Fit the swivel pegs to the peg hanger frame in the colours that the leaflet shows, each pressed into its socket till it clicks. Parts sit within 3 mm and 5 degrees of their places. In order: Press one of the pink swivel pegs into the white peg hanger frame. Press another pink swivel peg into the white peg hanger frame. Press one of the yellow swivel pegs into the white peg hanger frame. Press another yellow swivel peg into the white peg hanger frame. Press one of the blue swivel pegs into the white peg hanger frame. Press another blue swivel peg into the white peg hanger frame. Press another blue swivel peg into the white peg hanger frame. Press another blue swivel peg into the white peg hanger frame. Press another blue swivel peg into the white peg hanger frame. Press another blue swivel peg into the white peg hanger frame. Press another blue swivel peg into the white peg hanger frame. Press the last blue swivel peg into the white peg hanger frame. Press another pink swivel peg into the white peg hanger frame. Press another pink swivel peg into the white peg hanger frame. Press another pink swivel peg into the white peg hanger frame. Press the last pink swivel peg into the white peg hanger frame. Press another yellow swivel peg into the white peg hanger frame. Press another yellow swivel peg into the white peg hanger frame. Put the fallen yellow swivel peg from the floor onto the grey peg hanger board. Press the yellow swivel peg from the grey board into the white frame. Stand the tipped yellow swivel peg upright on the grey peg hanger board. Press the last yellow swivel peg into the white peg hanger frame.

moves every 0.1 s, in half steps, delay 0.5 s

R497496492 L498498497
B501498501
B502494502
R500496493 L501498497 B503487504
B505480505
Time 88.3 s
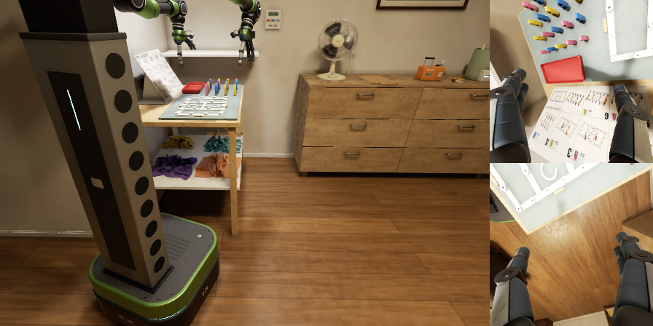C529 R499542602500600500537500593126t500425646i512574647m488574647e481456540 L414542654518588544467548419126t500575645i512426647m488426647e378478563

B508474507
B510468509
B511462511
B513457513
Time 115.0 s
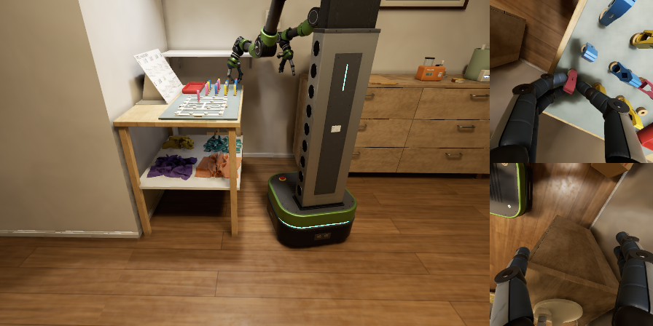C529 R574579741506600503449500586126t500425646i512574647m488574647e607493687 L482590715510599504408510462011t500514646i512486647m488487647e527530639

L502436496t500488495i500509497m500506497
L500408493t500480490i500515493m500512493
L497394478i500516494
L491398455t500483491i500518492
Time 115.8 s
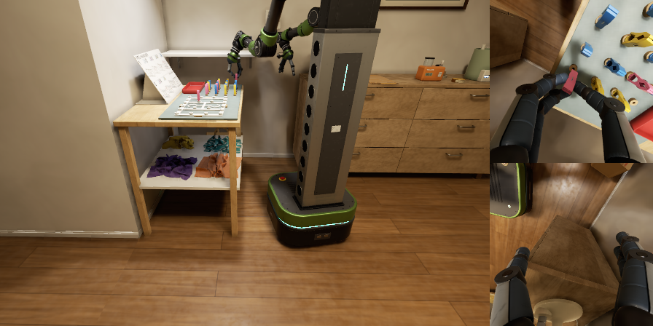C529 R574579741506600503449500586126t500425646i512574647m488574647e607493687 L481577714509599504408510462000t500509644i512487647m488495645e526530639

L467496360499500498500
L467498360
L467498360
L467498360499500498500i500524488m500512494
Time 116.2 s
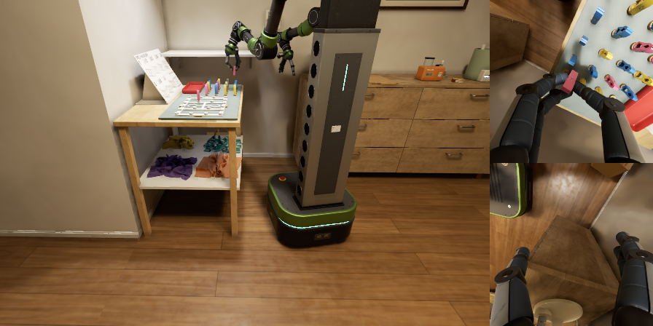C529 R574579741506600503449500586126t500425646i512574647m488574647e607493687 L478567702510599504408511462000t500508644i512487647m488496645e527533633

L467498360
L468498362499498498500t500482490i500522489m500510495
L468498362497498499500t500481490i500523489m500511495
L468500362t500479489i500524488m500512494
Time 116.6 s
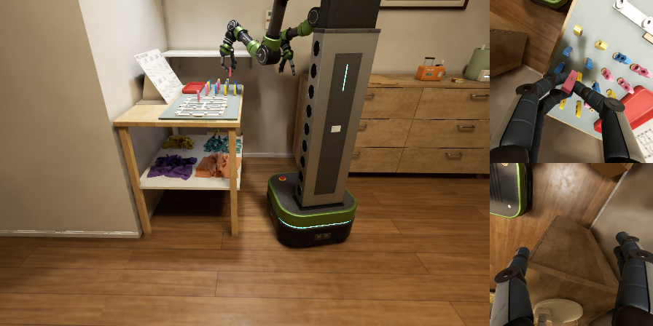C529 R574579741506600503449500586126t500425646i512574647m488574647e607493687 L472566679511599505408512462000t500508644i512487647m488496645e530537619

L467500360497500499500
L467498360499500498500
L467498360
L467498360
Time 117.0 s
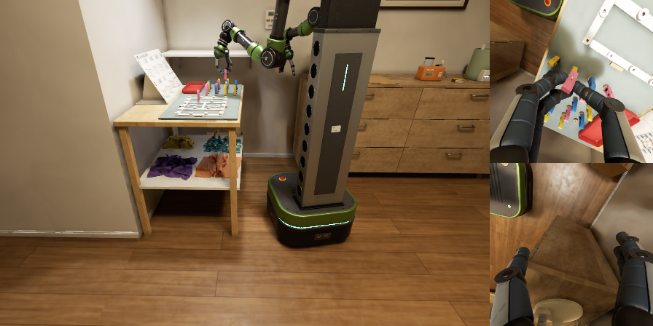C529 R574579741506600503449500586126t500425646i512574647m488574647e607493687 L466566654513599505409513461000t500508644i512487647m488496645e536540605

L467498360497500499500
L467498360
L467500360497498499500
L467506365499498498500t500480489i500525487
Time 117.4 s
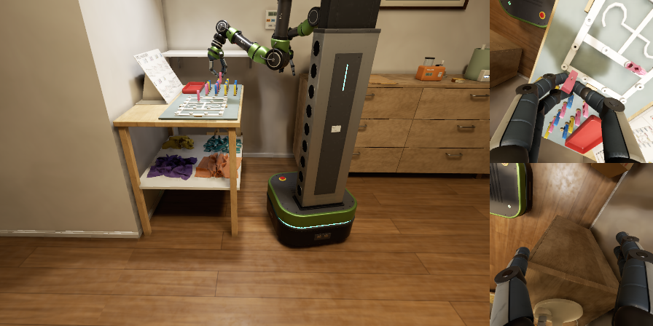C529 R574579741506600503449500586126t500425646i512574647m488574647e607493687 L461566634514599504409514461000t500508644i512487647m488496645e540540601

L471524377
L476546398
L484568428
L492578460
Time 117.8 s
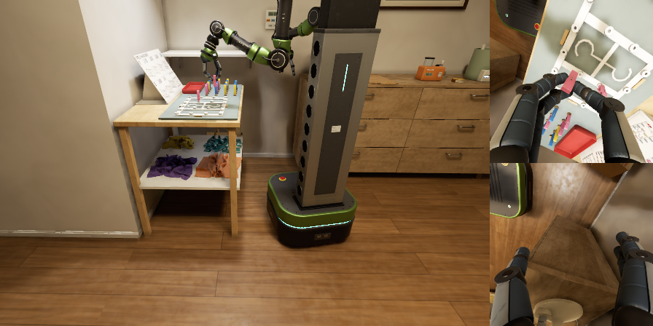C529 R574579741506600503449500586126t500425646i512574647m488574647e607493687 L454566608515599504409515461000t500508644i512487647m488496645e541540600

L499568481
L503550493m500511495
L502528496
hold
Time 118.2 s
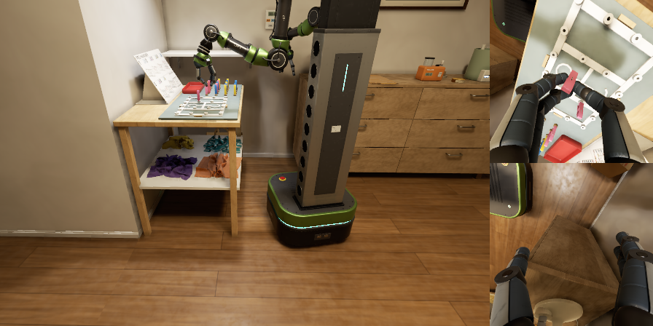C529 R574579741506600503449500586126t500425646i512574647m488574647e607493687 L450571592516599504410516460000t500508644i512487647m488496645e539540599

hold
hold
hold
L499508498498502497500
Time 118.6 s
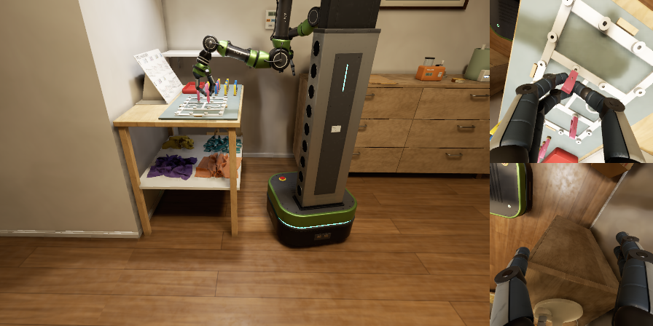C529 R574579741506600503449500586126t500425646i512574647m488574647e607493687 L449582588516599504410516460000t500508644i512487647m488496645e541540599

L498516497498502494500i500526486
L498522497
L498522497
L501526497
L503528498
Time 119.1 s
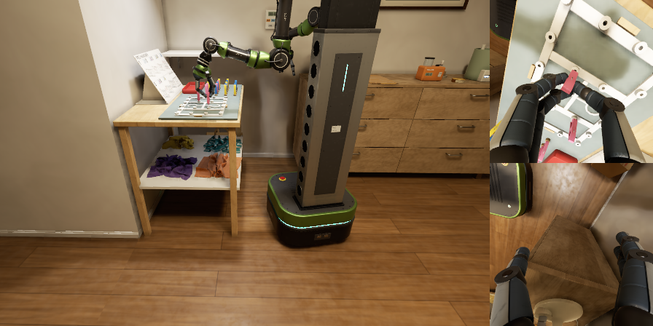C529 R574579741506600503449500586126t500425646i512574647m488574647e607493687 L449583588515599504409515460000t500508644i512487647m488496645e541540599

L504524499
hold
hold
hold
